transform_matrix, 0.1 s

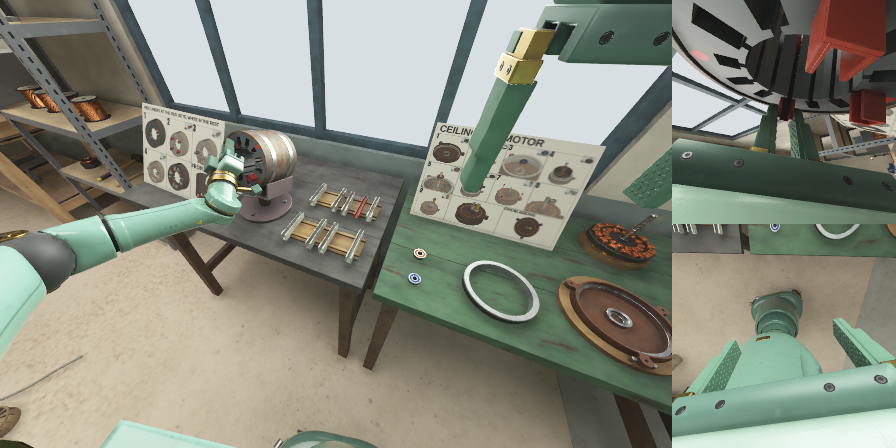R 322 -128 438, 0 0 -100, 0 -100 0, 110. L 704 415 242, 91 31 27, -6 75 -66, 15. Base. Camera 156 14 531, 70 12 -70, 16 -99 0
right matrix: 1.000 0.001 0.000 0.322 0.001 -1.000 0.000 -0.128 0.000 0.000 -1.000 0.438; gripper: 0.110
left matrix: 0.405 -0.056 0.913 0.704 -0.590 0.746 0.307 0.415 -0.698 -0.663 0.269 0.242; gripper: 0.015
base: 0.000 0.000 0.000

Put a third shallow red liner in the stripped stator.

right matrix: 1.000 0.001 -0.001 0.324 0.001 -1.000 0.000 -0.128 -0.001 0.000 -1.000 0.437
left matrix: 0.400 -0.056 0.915 0.706 -0.592 0.746 0.305 0.414 -0.699 -0.664 0.266 0.242; gripper: 0.000
base: 0.000 0.000 -0.001
